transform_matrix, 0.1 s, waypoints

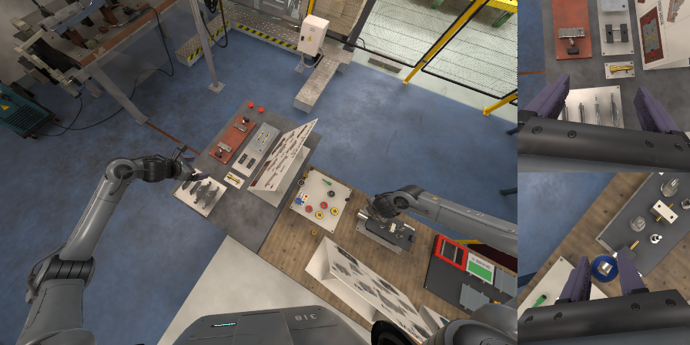R 311 -546 132, 11 -40 -91, -97 -26 0, 39. L 524 229 250, 37 -41 -83, -77 -64 -3, 94. Camera 216 -4 931, 36 -3 -93, -8 -100 0
right matrix: 0.233 -0.967 0.105 0.311 -0.879 -0.255 -0.402 -0.546 0.416 0.001 -0.909 0.132; gripper: 0.039
left matrix: 0.519 -0.770 0.370 0.524 -0.654 -0.637 -0.407 0.229 0.550 -0.031 -0.835 0.250; gripper: 0.094

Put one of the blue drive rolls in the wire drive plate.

right matrix: 0.199 -0.976 0.089 0.291 -0.887 -0.217 -0.407 -0.575 0.416 0.002 -0.909 0.139; gripper: 0.000
left matrix: 0.519 -0.770 0.370 0.524 -0.655 -0.637 -0.407 0.228 0.549 -0.031 -0.835 0.250
